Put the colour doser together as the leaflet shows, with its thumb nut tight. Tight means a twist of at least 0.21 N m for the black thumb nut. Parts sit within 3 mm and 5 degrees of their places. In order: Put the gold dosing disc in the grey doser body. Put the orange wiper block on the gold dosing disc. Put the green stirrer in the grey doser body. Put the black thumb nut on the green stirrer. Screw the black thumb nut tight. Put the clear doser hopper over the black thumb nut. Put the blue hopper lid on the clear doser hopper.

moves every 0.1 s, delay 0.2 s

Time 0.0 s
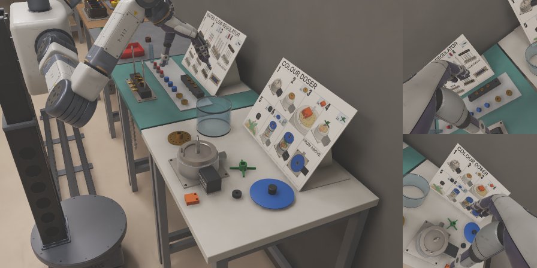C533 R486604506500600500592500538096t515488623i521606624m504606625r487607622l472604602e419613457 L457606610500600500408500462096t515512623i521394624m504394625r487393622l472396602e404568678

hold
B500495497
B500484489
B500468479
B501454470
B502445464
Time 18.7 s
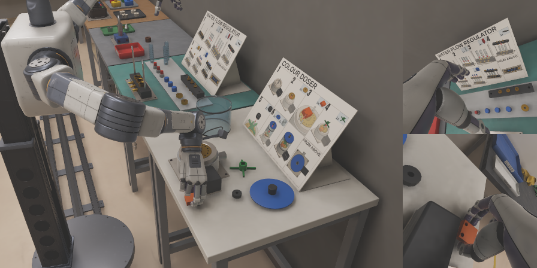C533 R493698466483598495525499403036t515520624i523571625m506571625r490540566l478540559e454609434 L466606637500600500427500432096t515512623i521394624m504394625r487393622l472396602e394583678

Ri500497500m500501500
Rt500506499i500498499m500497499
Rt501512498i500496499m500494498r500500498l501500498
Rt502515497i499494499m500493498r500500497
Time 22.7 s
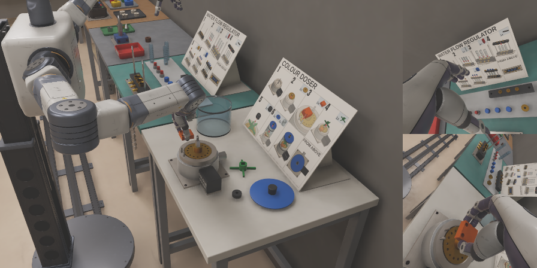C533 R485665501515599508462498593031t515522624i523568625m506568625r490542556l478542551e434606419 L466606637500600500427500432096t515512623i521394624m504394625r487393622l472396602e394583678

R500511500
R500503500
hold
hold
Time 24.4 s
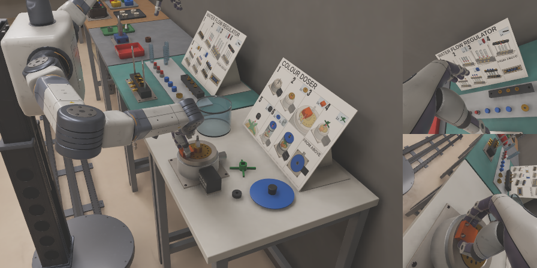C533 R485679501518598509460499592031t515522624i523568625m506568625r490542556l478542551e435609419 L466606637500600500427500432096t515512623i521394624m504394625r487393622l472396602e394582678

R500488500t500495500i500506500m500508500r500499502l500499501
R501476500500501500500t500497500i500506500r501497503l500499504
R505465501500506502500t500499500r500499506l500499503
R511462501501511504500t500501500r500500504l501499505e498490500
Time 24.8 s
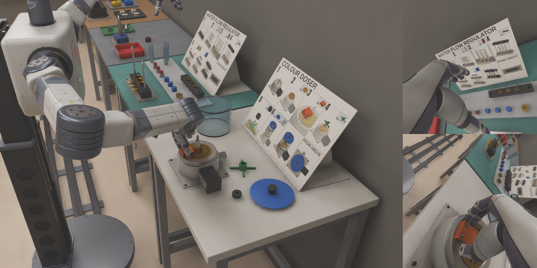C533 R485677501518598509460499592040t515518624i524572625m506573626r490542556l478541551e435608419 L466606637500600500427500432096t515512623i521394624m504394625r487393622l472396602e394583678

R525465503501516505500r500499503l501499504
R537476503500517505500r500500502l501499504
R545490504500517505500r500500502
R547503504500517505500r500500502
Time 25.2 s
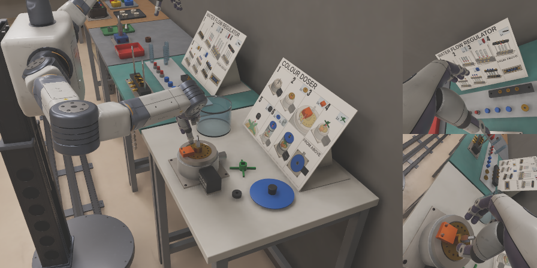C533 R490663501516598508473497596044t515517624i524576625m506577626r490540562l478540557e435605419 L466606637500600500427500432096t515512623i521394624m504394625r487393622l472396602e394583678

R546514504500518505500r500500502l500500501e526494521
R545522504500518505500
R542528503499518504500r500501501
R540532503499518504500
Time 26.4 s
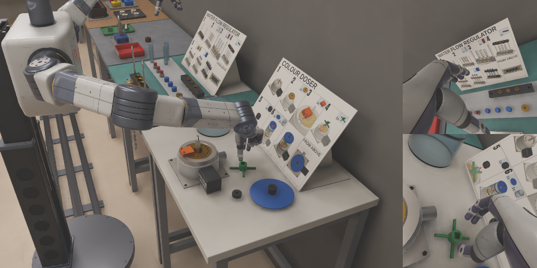C533 R533684504500600500538500593044t515517624i524576625m506577626r490540566l479539560e461607443 L466606637500600500427500432096t515512623i521394624m504394625r487393622l472396602e394583678

hold
R499508500t500505500i500496500m500494499
R499517500
R500521500t500505500i500496500m500495500
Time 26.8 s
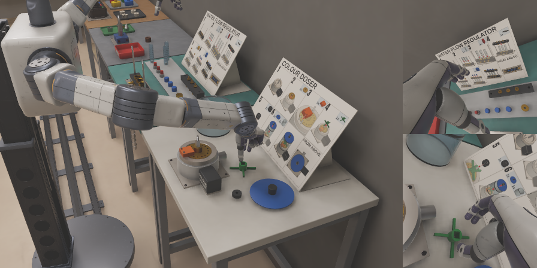C533 R534684504500600500538500592044t515517624i524576625m506577626r490540566l479539560e461607443 L466606637500600500427500432096t515512623i521394624m504394625r487393622l472396602e394583678

R500520500t500504500i500496500m500496500
R500517500t500504500i500496500m500496500
R500514500t500504500i500496500m500495500
R500509500t500504500i500496500m500496500
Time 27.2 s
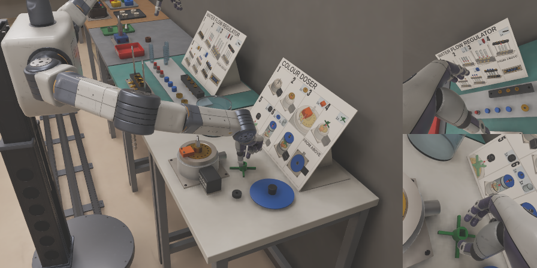C533 R533692504499600500538500592032t515523624i524571625m506570625r490540566l479539560e462612444 L466606637500600500427500432096t515512623i521394624m504394625r487393622l472396602e394583678

R500504500t500504500i500496500m500495500
Rt500505500i500496500m500495500
Rt500505500i500496500m500495500
Rt500499500i500496501m500501500
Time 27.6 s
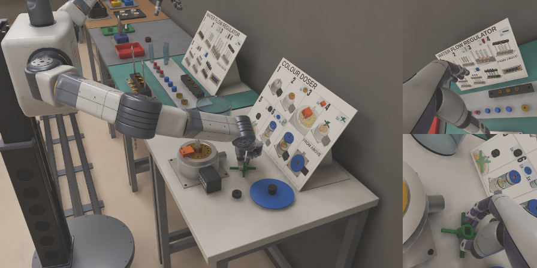C533 R533696504500600500538500592023t515527625i524566625m506565625r490540566l479539560e462614444 L466606637500600500427500432096t515512623i521394624m504394625r487393622l472396602e394583678

R500501500t500505499i500499500m500498499
Rt501514496i499496498m500494497r500500498l500500498
R500494500t501518495i499495498m500492497r500500497l501500497
R500480500500498500500t501516495i499494498m500492497e498487498
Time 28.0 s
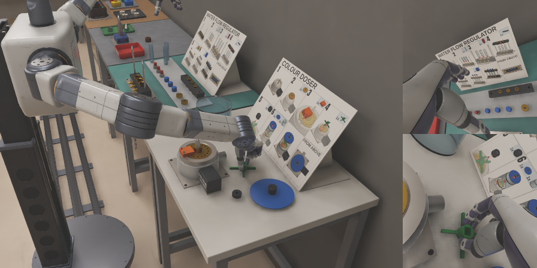C533 R533696504500600500538500592020t515529625i524564625m506563625r490540565l478539559e462614444 L466606637500600500427500432096t515512623i521394624m504394625r487393622l472396602e394583678

R499464500500496500500i499493498m500491497r500500497l501501497e497481496
R497451501500492500500r500500497e495478495
R493445500500490500500l500500498e493478493
R489442500500489500500t501516496i499492498r500500497l500500498e490476491
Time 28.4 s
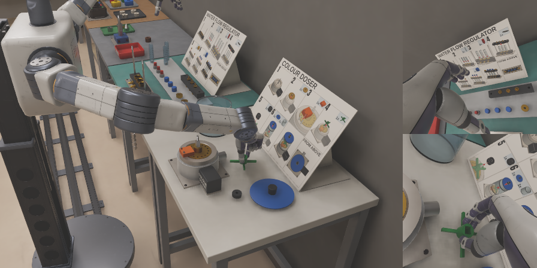C533 R533686504500600500535500594018t516530624i524564625m507563625r490540562l479540556e462610443 L466606637500600500427500432096t515512623i521394624m504394625r487393622l472396602e394582678

R480446500500489500500t501518494i499491497m499490496l500500498e488479488
R470452501500489500500t502520493i498490497m499489495r500501497l500501498e484482484
R461464500500490500500t502521493l500501498e479486479
R453478500500490501500e477492477
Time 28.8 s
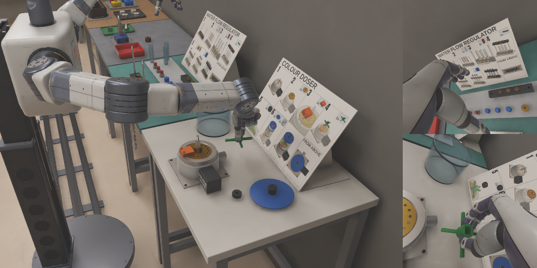C533 R527664504500600500520500598018t515530624i524563625m506563625r490540559l479540553e458601440 L466606637500600500427500432096t515512623i521394624m504394625r487393622l472396602e394583678

R447492500500490501500i499490497r499501499l500501499e476499476
R444500500500489501500e475504476
R451506500500491501500e478505480
R467513500500494501500r500502499
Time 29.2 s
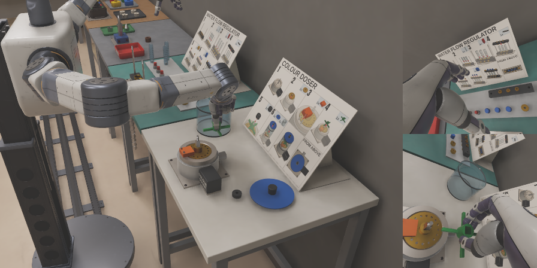C533 R508656504501600500506500600018t516530624i524564625m506563625r490541557l478541552e448597431 L466606637500600500427500432096t515512623i521394624m504394625r487393622l472396602e394583678

R483513501500496501500
R494509501t501515496i499493498m500492497l500500499
hold
hold
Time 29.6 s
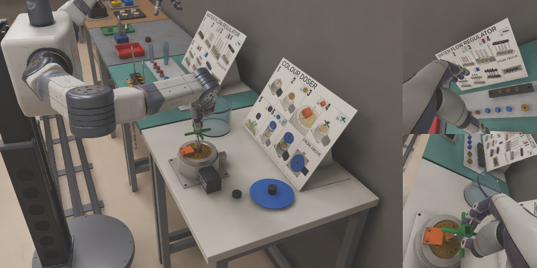C533 R496660505500600500498500600018t516530624i524563625m506563625r490543556l478542551e442599425 L466606637500600500427500432096t515512623i521394624m504394625r487393622l472396602e394583678

hold
R500507499501500499500
R500515499
R500518499
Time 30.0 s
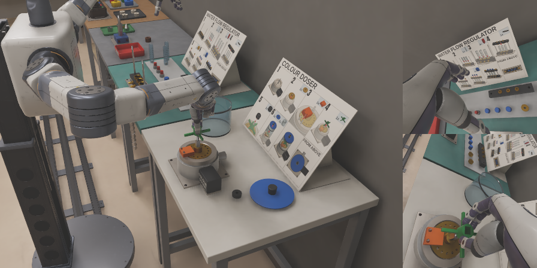C533 R496661505500600500497500600018t516530624i524563625m506563625r490543556l478542550e442600425 L466606637500600500427500432096t515512623i521394624m504394625r487393622l472396602e394583678

R500516500501500500500
R500513500501499500500
R500513500500497500500
R500513500500496500500
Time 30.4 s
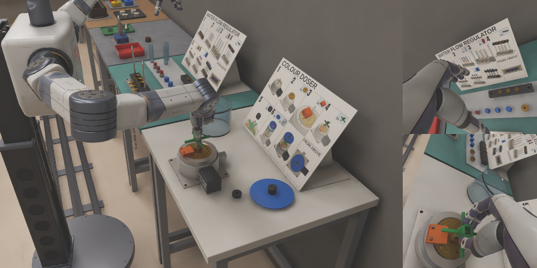C533 R496668504500600502497498600018t516530624i524563625m506563625r490543556l478542550e442603425 L466606637500600500427500432096t515512623i521394624m504394625r487393622l472396602e394583678

R500513500500495500500
R500509500
hold
Rt501516495
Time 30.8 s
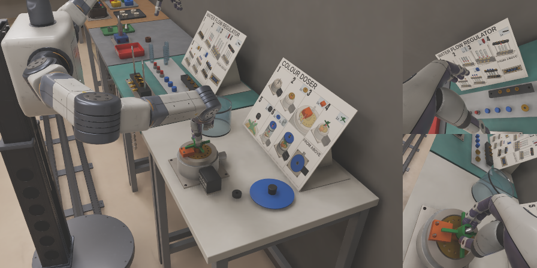C533 R496673505500600502491498600018t516530624i524563625m506563625r490543556l478542550e444604426 L466606637500600500427500432096t515512623i521394624m504394625r487393622l472396602e394583678

R500501500t501518494i498491497m500491496
Rt502521493i498490497m500490496
Rt501510497i499495498m500495498
R500500500t500499500i501500500m499500500
Rt500498500i500502500m500502500
R500499500t500496500i500504500m500504500
R500492500t500490500i500511500m500511500r500499502l500499501
R500481499500501500500t500486500i500513500m500515500r500496504l501498505e496492498
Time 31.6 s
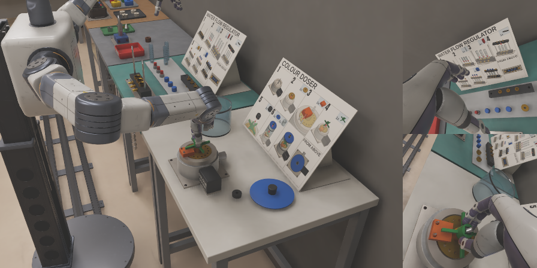C533 R496672505500600501491499600021t516528624i525564625m506564625r490543556l478542550e444604426 L466606637500600500427500432096t515512623i521394624m504394625r487393622l472396602e394583678

R506473493500503500500t500490500m500511500r500499505l501499504e494489497
R516470482500507500500t500496500m500505500r500499503l501498504
R525477472500509500500r500501504l501499504
R530490466500510500500l500499504
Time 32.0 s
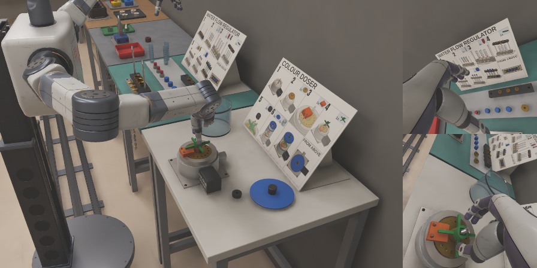C533 R497665503501600501494499600048t515515624i524578625m506579625r490541560l478540555e442601425 L466606637500600500427500432096t515512623i521394624m504394625r487393622l472396602e394583678

R532506465499510501500r500501503
R532519465499510501500r500500502
R531528467499510500500l501500501e505506503
R528534469499510499500r500499501e507508504
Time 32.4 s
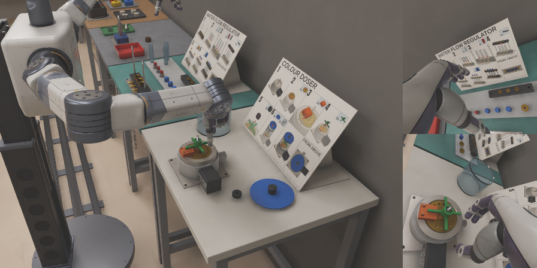C533 R509662489500600501508499600048t515515625i524578625m506579625r490542564l478539559e442603424 L466606637500600500427500432096t515512623i521394624m504394625r487393622l472396602e394583678

R526537471499510500500r500499501
R524539472499510500500
R522536476500509499500
R516529482500507499500
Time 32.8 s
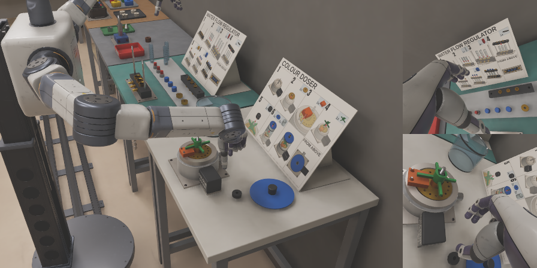C533 R518674478500600500520500598048t515515625i524578625m506579625r490541565l479539559e444606425 L466606637500600500427500432096t515512623i521394624m504394625r487393622l472396602e394583678

R510519489500505500500
R504508495
hold
hold
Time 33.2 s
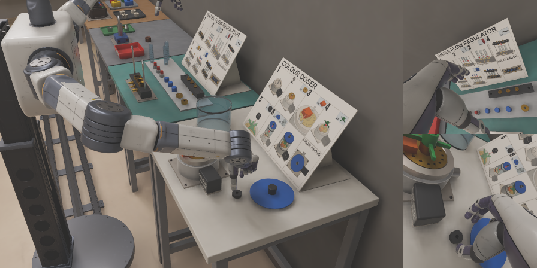C533 R525686470499600501530500595048t515515625i524578625m506579625r490540566l479539560e447611428 L466606637500600500427500432096t515512623i521394624m504394625r487393622l472396602e394583678

hold
R500509500t499505500i499495500m500495500
R501517500
R500522501499500500500t500505500m500495500
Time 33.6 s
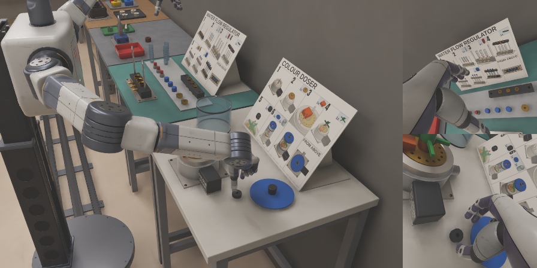C533 R525686470500600500531500595048t515515625i524578625m506579625r490540566l479539560e447611428 L466606637500600500427500432096t515512623i521394624m504394625r487393622l472396602e394583678

R500519501t500504500i500496500m500495500
R500517500t500504500i500496500m500495500
R500514499t500504500i500496500m500495500
R500509500t500505500i500496500m500495500
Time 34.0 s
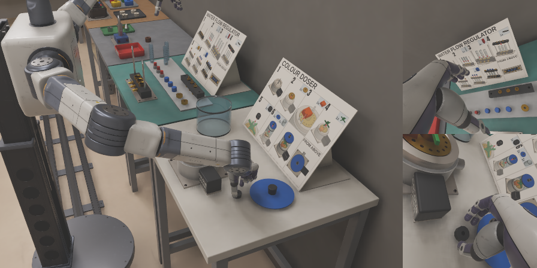C533 R526694470500600500531501595035t515521625i523572625m506572625r490540566l479539560e449615429 L466606637500600500427500432096t515512623i521394624m504394625r487393622l472396602e394583678

Rt500505500i500496500m500495500
Rt500505500i500496500m500495500
R500500500t500500499i500496501m500499500
Ri500496500
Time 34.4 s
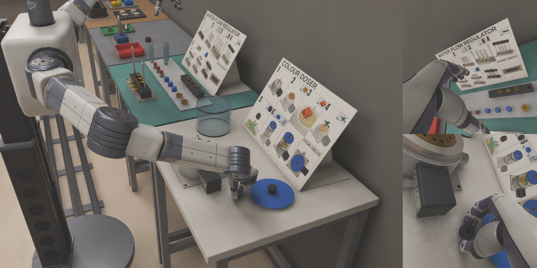C533 R526698470500600500531500595025t515526625i523567625m506566626r490540566l479539560e450616430 L466606637500600500427500432096t515512623i521394624m504394625r487393622l472396602e394583678

Rt500505499i500499500m500497499
Rt501512498i500498499m500494498r500500499l500501499
R500495500500498500500t501511498m500495498r500500497l501500497
R500485500500495500500t501511498i499496499m500495498
